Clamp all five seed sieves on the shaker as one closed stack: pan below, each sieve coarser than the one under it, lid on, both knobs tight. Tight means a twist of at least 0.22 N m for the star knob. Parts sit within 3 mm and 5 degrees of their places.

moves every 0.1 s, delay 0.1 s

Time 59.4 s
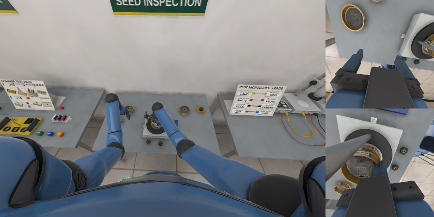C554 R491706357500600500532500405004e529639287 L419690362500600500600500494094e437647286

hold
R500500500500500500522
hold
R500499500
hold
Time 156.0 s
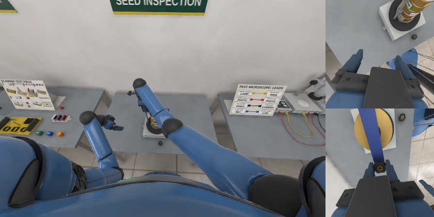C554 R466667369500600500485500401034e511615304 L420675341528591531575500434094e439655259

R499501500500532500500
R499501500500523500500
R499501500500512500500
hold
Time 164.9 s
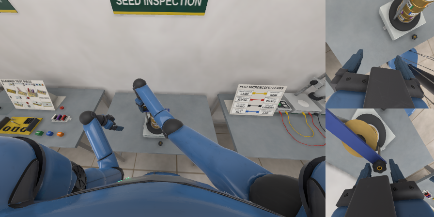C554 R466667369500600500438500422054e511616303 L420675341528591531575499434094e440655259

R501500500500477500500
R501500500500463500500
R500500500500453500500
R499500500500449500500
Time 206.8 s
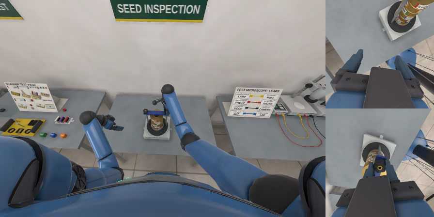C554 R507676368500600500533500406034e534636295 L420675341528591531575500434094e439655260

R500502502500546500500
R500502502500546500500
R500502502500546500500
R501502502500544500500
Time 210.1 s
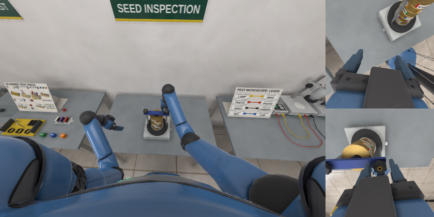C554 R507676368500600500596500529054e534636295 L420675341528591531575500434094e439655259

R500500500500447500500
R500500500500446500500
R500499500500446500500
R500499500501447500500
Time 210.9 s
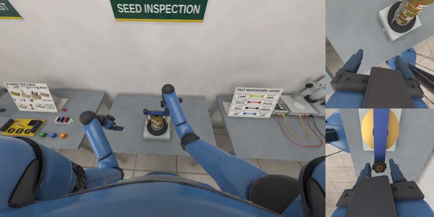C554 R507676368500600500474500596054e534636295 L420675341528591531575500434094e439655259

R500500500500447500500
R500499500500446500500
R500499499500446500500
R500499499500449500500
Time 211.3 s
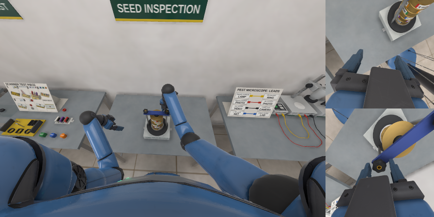C554 R507676368500600500407500537054e534636295 L420675341528591531575499434094e439655259

R500500499500458500500
R500500500500470500460
R500500500500484501460
R500499500500495501460
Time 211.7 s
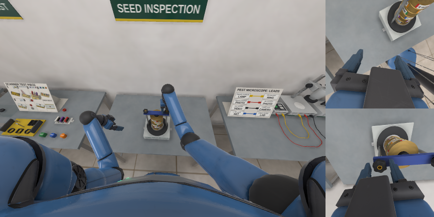C554 R507676368500600499400500490054e534636295 L420675341528591531575500434094e439655259

hold
R501500500501501500460
R500500500501501500490
R500500500500502499490
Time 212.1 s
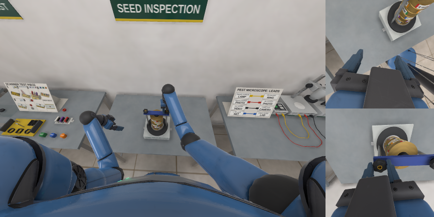C554 R507676368499600500400499490039e534636294 L420675341528591531575500434094e440655259

R500500500500510500490
R500500500500522500500
R500500500500535500500
R500500500500545500500
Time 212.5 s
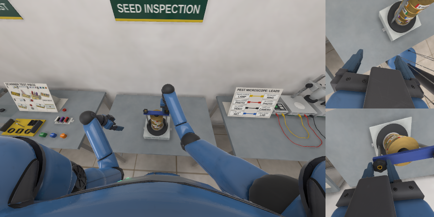C554 R507676368500600500401500514039e534636295 L420675341528591531575500434094e439655259

R500500500500549500500
R500500500500550500500
R499500500500550500500
R499500500500550500500
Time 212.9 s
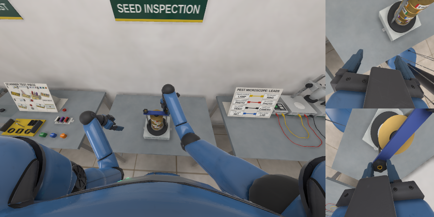C554 R507676367500600500437500578039e534636295 L420675341528591531575500434094e439655259

R499500500500550500500
R499500501500550500500
R498500501500550500500
R498500502500550500500
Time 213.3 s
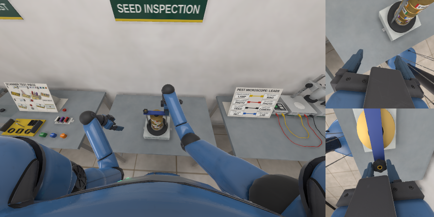C554 R507676367500600500509500600039e534636295 L420675341528591531575500434094e439655260

R499500502500549500500
R499500502500550501500
R499500502500550501500
R499500502500550500500
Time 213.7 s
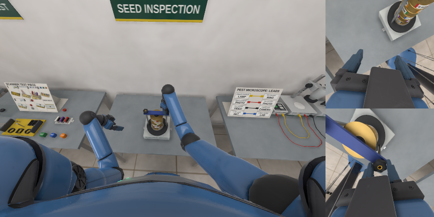C554 R507676367500600500582500558039e534636295 L420675341528591531575500434094e439655260

R499500503500550500500
R500500503500550501500
R500500503501550500500
R500500503501550500500
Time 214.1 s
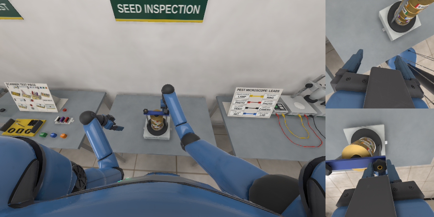C554 R507676367500600499600500495039e534636295 L420675341528591531575500434094e439655260

R500500503501550500500
R501500503501550500500
R501500503501550500500
R502500503500550500500
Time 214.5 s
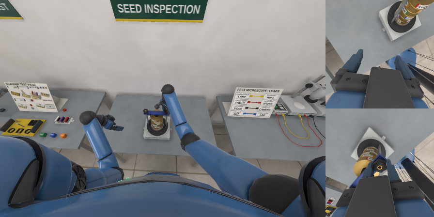C554 R507676367500600499568500427039e534636295 L420675341528591531575500434094e440655260

R502500503501550500500
R502500502501550499500
R502500502500550499500
R502500502500550500500
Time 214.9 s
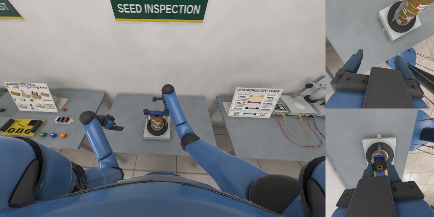C554 R507676367500600500499500400039e534636295 L420675341528591531575499434094e440655259

R502500501500551500500
R502500501500549499500
R502500501500539499500
R502500501500528500500
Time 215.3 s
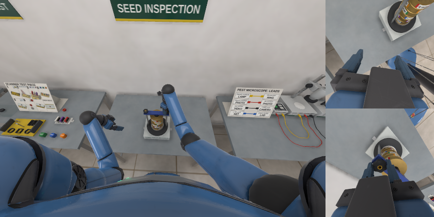C554 R507676367500600500427500431039e534636294 L420675341528591531575499434094e440655259

R502500501500515500500
hold
R502500500500501500500
hold
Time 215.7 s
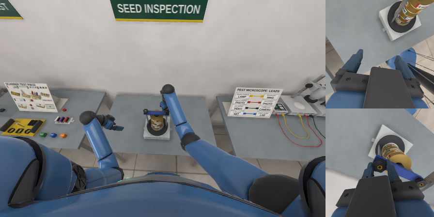C554 R507676368499600500419499442039e534636295 L420675341528591531575499434094e440655259

hold
R501500500500499500515
hold
hold
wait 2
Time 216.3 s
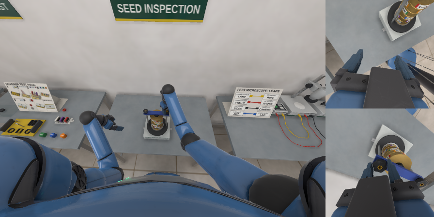C554 R507676368499600500419500442054e534636294 L420675341528591531575500434094e439655259

R501500500
R500500500500498500500
R500500500500489500500
R500499500500477500500
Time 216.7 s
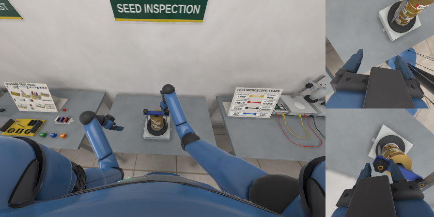C554 R507677368499600500421499439054e534636294 L420675341528591531575500434094e439655259

R500499499500463500500
R500500499500452500500
R500500500500447500500
R500500500500446500500
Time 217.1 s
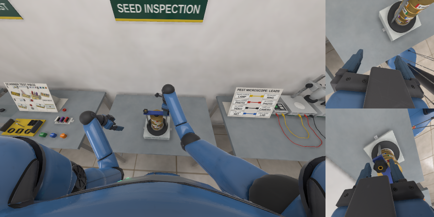C554 R507677367500600500471499404054e534636294 L420675341528591531575500434094e439655259

R500500500500447500500
R500500500500447500500
R500499500500446500500
R500499499500446500500
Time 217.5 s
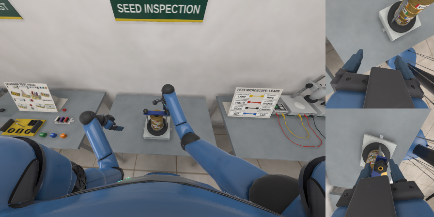C554 R507677368500600500550500413054e534636295 L420675341528591531575500434094e439655259

R500500500500447500500
R500500500500447500500
R500499500500446501500
R500499500500446501500
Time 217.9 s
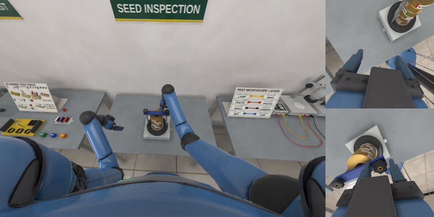C554 R507677368500600500598500478054e534636295 L420675341528591531575500434094e439655259

R500500500500447500500
R500500500500447500500
R500500499500447500500
R501500499501447500500
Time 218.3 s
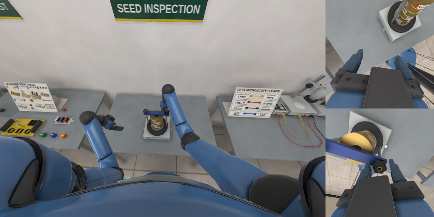C554 R507677368500600500576501564054e534636295 L420675341528591531575500434094e439655259

R500500500501446500500
R500500500500446500500
R500499499500447500500
R500499499500447500500
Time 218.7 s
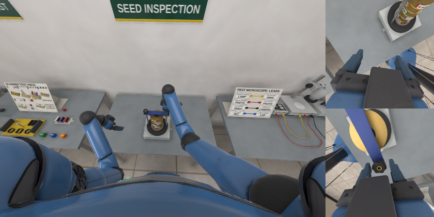C554 R507677367500600500515500599054e534636294 L420675341528591531575500434094e439655259

R500500500500446500500
R500500500500446500500
R500500500501447500500
R500500500501447500500
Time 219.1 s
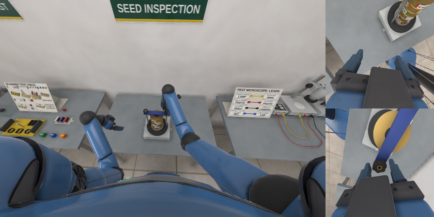C554 R507677367500600500430500571054e534636294 L420675341528591531575499434094e439655259

R500500500500447500500
R500500500500448500500
R500500500500458500500
R500499499500470500460
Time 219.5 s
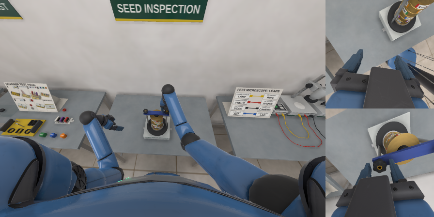C554 R507677368500600500401500511054e534636295 L420675341528591531575500434094e439655259

R500499499500484500460
R500500500500495500460
hold
R501499500500500500460
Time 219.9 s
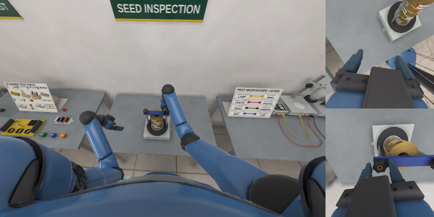C554 R507677368500600500401500490042e534636295 L420675341528591531575500434094e439655259

R501499500500500500465
R501499500500502500500
R501499500500511500500
R500499500500522500500
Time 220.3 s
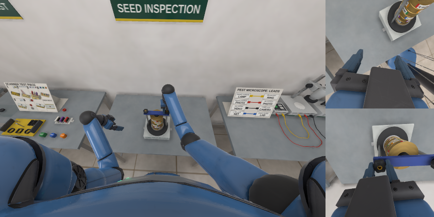C554 R507677367500600500400500493034e534636294 L420675341528591531575499434094e440655259

R500499500500535500500
R500499500500545500500
R500499500500549500500
R500499500500550500500
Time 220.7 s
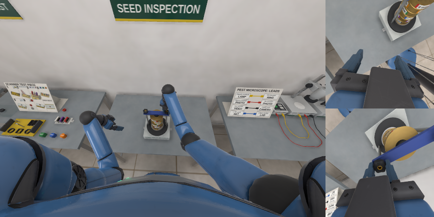C554 R507677367500600500413500549034e534636294 L420675341528591531575500434094e439655259

R500499500500550500500
R499499500500550500500
R499499501500550500500
R499499501500550500500
